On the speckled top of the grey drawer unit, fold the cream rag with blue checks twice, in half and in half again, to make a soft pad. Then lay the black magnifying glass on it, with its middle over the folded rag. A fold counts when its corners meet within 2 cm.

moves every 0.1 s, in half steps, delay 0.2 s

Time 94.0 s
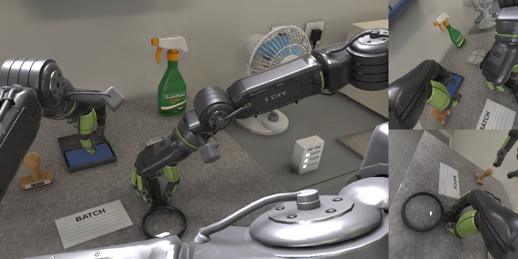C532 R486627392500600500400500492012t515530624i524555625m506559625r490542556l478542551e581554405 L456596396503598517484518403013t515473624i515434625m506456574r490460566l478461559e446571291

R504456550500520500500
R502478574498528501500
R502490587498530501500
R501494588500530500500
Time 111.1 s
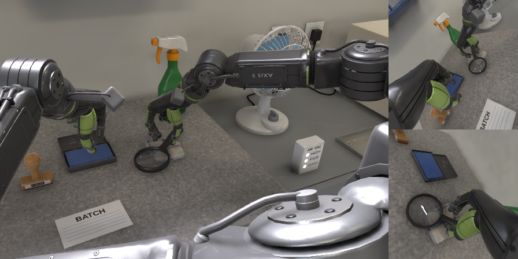C532 R487622440501600500413501549029t515525624i524568625m506568625r490540566l479539560e580560404 L457596396503598517484518403013t515473624i515434625m506456574r490460566l478461559e446570291

R502502499498500501500
R502506499
R502506499498500501500
R502506499
R503506500
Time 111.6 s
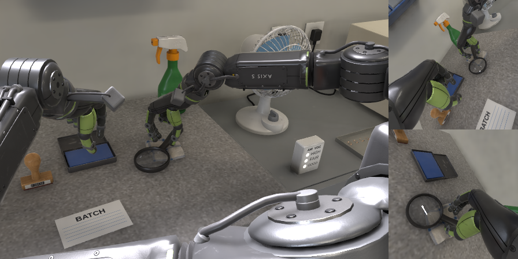C532 R487623440501600499413501549029t515525624i524568625m506568625r490540566l479539560e579561404 L457596396503598517484518403013t515473624i515434625m506456574r490460566l478461559e446570291

R504506499
R503502498498500501500
R503502498
hold
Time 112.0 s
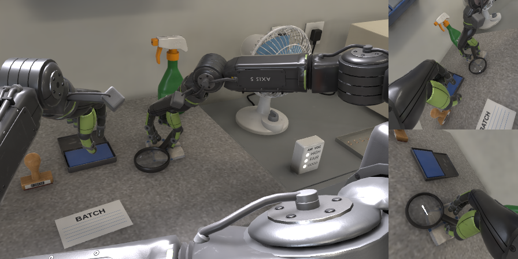C532 R487625440500600499413501549029t515525624i524568625m506568625r490540566l479539560e579562403 L457596396503598517484518403013t515473624i515434625m506456574r490460566l478461559e446570291

R503500498
hold
R503500498
R503500498
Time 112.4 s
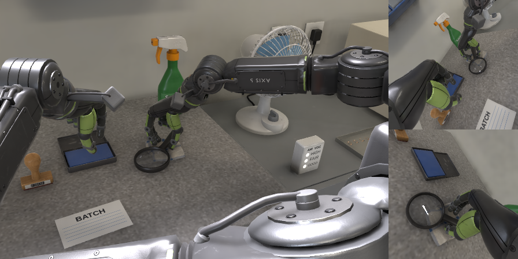C532 R486626440500600498413501549029t515525624i524568625m506568625r490540566l479539560e578562403 L457596396503598517484518403013t515473624i515434625m506456574r490460566l478461559e446570291

R503500498
hold
hold
hold
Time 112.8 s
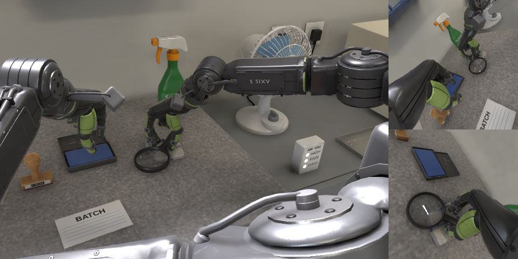C532 R486627440500600498413501549029t515525624i524568625m506568625r490540566l479539560e578563403 L457596396503598517484518403013t515473624i515434625m506456574r490460566l478461559e446570291

R504498499
hold
R503500498
hold
R503500498
Rt500501500
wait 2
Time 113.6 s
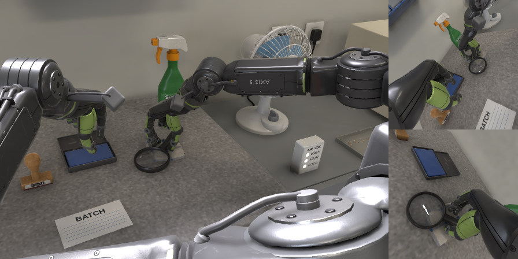C532 R486627440500600498413501549029t515525624i524568625m506568625r490540566l479539560e578563403 L457596396503598517484518403013t515473624i515434625m506456574r490460566l478461559e446570291

R503500498
Rt500505500i500495500m500496500
hold
R504498499t500505500i500494500m500496500
Rt500505500i500494500m500495500
Rt500505500i500494500
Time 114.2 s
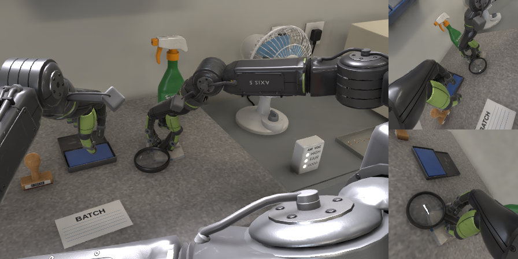C532 R486627440500600498413501549025t515527625i524566626m506566625r490540566l479539560e578563402 L457596396503598517484518403013t515473624i515434625m506456574r490460566l478461559e446570291

Rt500505500i500494500m500495500
R503498498t500501500i500498500m500495500
Rt500504499i500497499m500499500
Rt501515495i499492497m500494497r500500499l500500499
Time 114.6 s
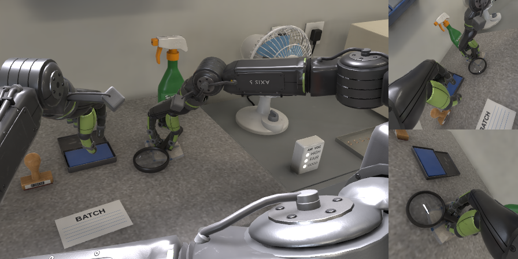C532 R487627440500600498413501549015t515530625i524559626m506561625r490540566l479539560e578563402 L457596396503598517484518403013t515473624i515434625m506456574r490460566l478461559e446570291

Rt502526491i498487495m499490495r500500497l501500497
Rt503532487i497484494m499486493
Rr500500497l501501497
Rr500500497l501501497
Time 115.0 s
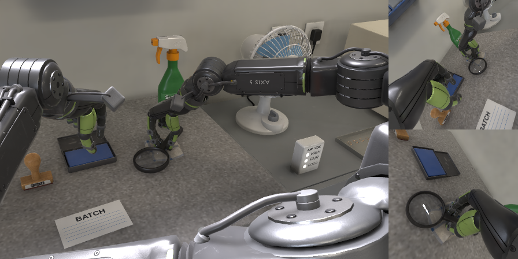C532 R486627440500600498413501549012t515531625i524558626m507560625r490540566l478539559e578563403 L457596396503598517484518403013t515473624i515434625m506456574r490460566l478461559e446570291

Rr500500497
Rr500500497l500500498
Rr500500497l500500498
hold
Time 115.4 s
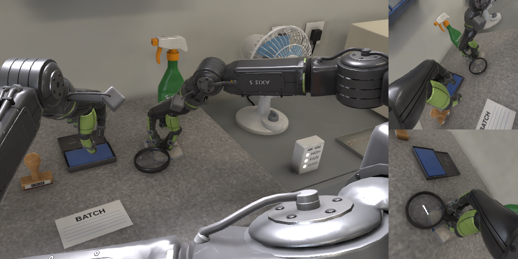C532 R486627440500600498413501549011t514532625i525557626m507559625r490540562l479540555e578563403 L457596396503598517484518403013t515473624i515434625m506456574r490460566l478461559e446570291

Rr500501498l500501498
hold
hold
Rr499501499l500501499
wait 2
R504482499500504500500r500501499
R504466499500508500500
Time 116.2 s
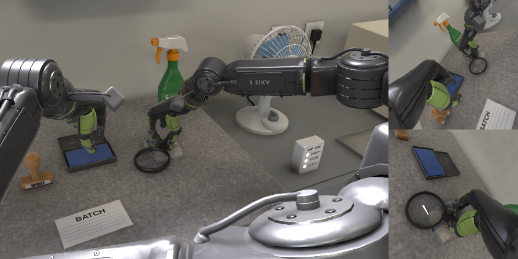C532 R486627440500600498413501549011t514532625i525557626m507560625r490541557l479541551e578563403 L457596396503598517484518403013t515473624i515434625m506456574r490460566l478461559e446570291

R504464499500510500500
R506470498500514500500e501492502
R507478499500518500500e503498500
R508490501500520500500e499500498
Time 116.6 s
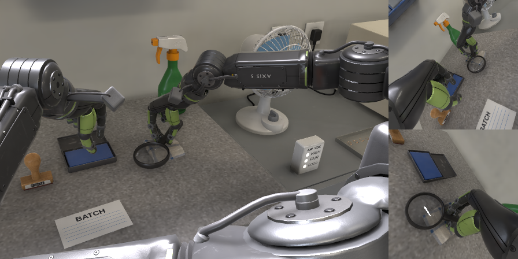C532 R487622440500600498416501554011t514532625i525557626m507560625r490542556l478541551e579560404 L457596396503598517484518403013t515473624i515434625m506456574r490460566l478461559e446570291

R508494501500520500500e493502498
R508492501500520500500
R508494501500520500500e492506496
R510494503500522500500
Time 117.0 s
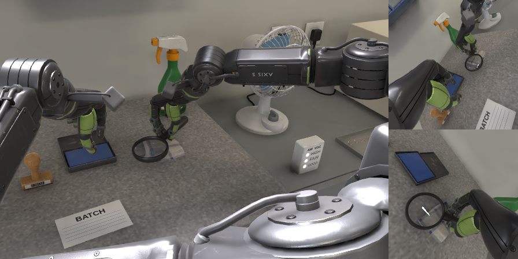C532 R488620441500600498424501565011t514532625i525557626m507560625r490542556l478541551e580559404 L457596396503598517484518403013t515473624i515434625m506456574r490460566l478461559e446570291

R510496500500522500500
R510492500500520500500
R508494501500520500500e489504493
R508494501500520500500
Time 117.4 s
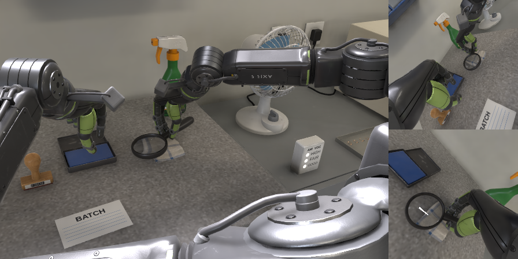C532 R489619441500600498436501577011t514532625i525557626m507560625r490542556l478541551e579559404 L457596396503598517484518403013t515473624i515434625m506456574r490460566l478461559e446571291

R508496501499518498500e490508490
R507494499500514500500
R506496498500508500500
hold
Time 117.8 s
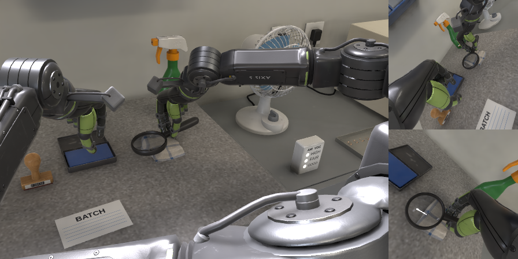C532 R490619442500600498446502584011t514532625i525557626m507560625r490542556l478541551e578560403 L457596396503598517484518403013t515473624i515434625m506456574r490460566l478461559e446570291

hold
hold
R498508501
R495520504
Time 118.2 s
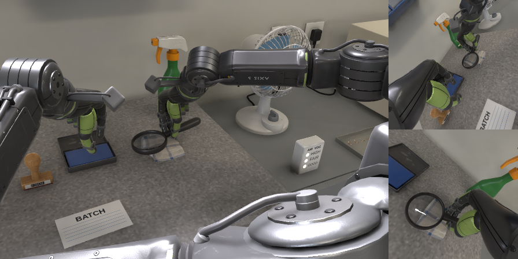C532 R491618442500600498451502587011t514532625i525557626m507560625r490542556l478541551e578560403 L457596396503598517484518403013t515473624i515434625m506456574r490460566l478461559e446570291

R495524504
R498520504
R498514504
R497506505
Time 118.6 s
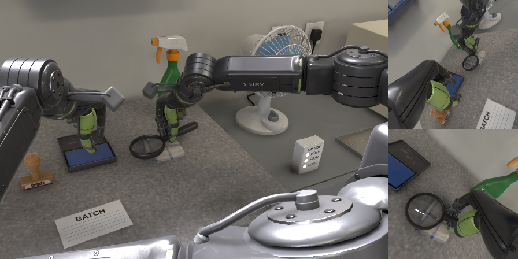C532 R489622443500600498451502587011t514532625i525557626m507560625r490542556l478541551e576562401 L457596396503598517484518403013t515473624i515434625m506456574r490460566l478461559e446570291

R495504504
R496504501
R497504502
R498504501
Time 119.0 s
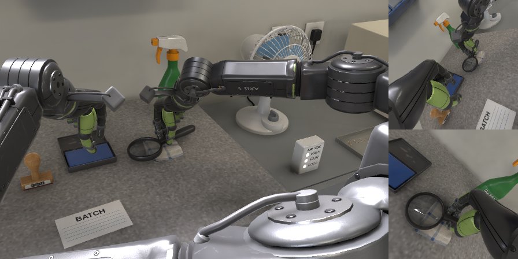C532 R487625444500600498451502587011t514532625i525557626m507560625r490542556l478541551e572564398 L457596396503598517484518403013t515473624i515434625m506456574r490460566l478461559e446570291

R501502502
hold
hold
hold
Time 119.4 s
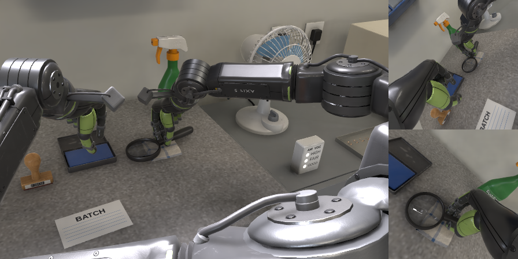C532 R486626445500600498451502587011t514532625i525557626m507560625r490542556l478541551e570564396 L457596396503598517484518403013t515473624i515434625m506456574r490460566l478461559e446570291

hold
Rt504528489i496487494m499488494r500501500
Rt503515495i498495497m499495497r500499502l500499501
Rt501500499i500505499m499504499r500499505l501498506
Rt501495500i500508500m499507500r500498509l501498508
Rt501494500i500508500m500506501l500499506
Rt501494500i499506500m500504501l500500504
